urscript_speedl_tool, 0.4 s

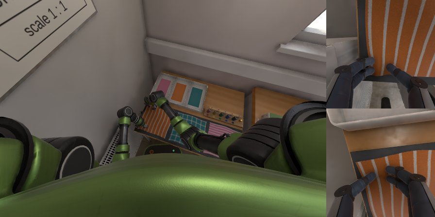R -104 861 399, 0 100 0, 94 0 -35, 20, tips 0 -19 144, 12 19 146, -12 19 146. L -173 861 229, 0 100 0, 94 0 -35, 23, tips 0 20 145, 12 -21 146, -12 -20 146. Base. Head -3 66. Camera 878, 0 91 41, 100 0 0

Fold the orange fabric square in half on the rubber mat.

speedl(in_tool([0.001, 0.000, 0.001, 0.00, 0.00, 0.00]), a=5) # right
rq_move(225) # right
set_thumb([0.000, 0.021, -0.005]) # right
set_index([0.000, -0.014, -0.002]) # right
set_middle([0.000, -0.019, -0.005]) # right
speedl(in_tool([0.001, -0.001, -0.001, 0.00, 0.00, 0.00]), a=5) # left
rq_move(249) # left
set_thumb([0.000, -0.038, -0.014]) # left
set_index([0.000, 0.034, -0.007]) # left
set_middle([0.000, 0.032, -0.007]) # left
set_base([0.000, 0.000, 0.000])
set_head([0.00, 0.00])
